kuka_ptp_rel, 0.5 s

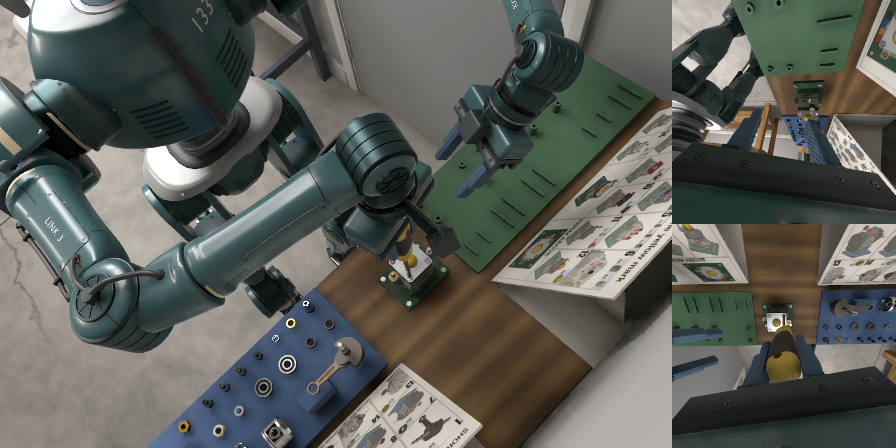R joints 95 4 -81 77 -87 101 -118, 458 50 236, 0 0 -100, 21 -98 0, 33. L joints 65 58 -62 100 -68 88 108, 416 198 160, -22 -54 -81, 93 -38 0, 60. Torso joints 481. Base. Camera 692 -94 888, -42 14 -89, 66 72 -20

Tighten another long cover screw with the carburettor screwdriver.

R: PTP_REL {A1 0.86, A2 -0.49, A3 -0.99, A4 -0.88, A5 1.01, A6 -0.54, A7 58.37}
R: GRIP(0.0)
L: PTP_REL {A1 0.01, A2 0.02, A3 0.01, A4 0.06, A5 0.00, A6 -0.01, A7 0.05}
